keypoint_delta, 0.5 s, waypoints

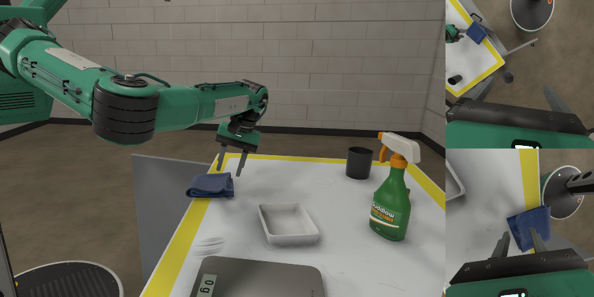R 16 340 826, -25 97 3, -96 -25 12, 44. L -163 -137 1224, 0 100 0, -58 0 82, 110. Camera 763, 0 32 95, 100 0 0

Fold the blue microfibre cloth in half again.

R487491494520499498518509499 L500500500500500500500500500
